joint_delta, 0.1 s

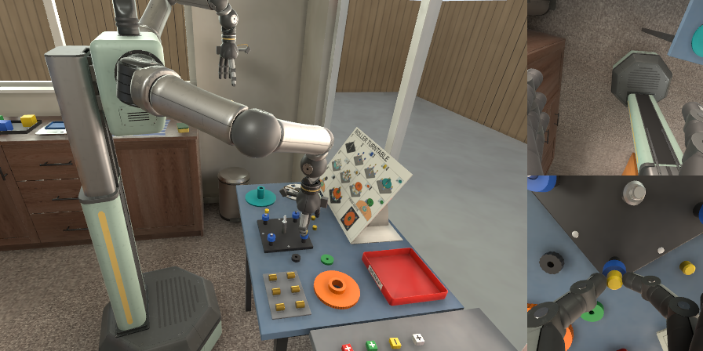R joints 78 57 -99 92 -72 -7 74, 505 -374 66, -1 -1 -100, 64 77 -1, 14, tips 0 -17 145, 23 91 138, 0 14 146, -23 90 139. L joints 152 47 -129 123 -79 38 -115, 420 269 416, 0 0 -100, 0 -100 0, 126, tips 0 76 145, 23 -74 147, 0 -74 147, -23 -74 147. Torso joints 803. Base. Camera 91 -1064 696, 31 82 -48, 94 -34 4

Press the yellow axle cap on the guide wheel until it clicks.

R499499500499501500500501t500500500i500502498m500500500r500501500 B500500500
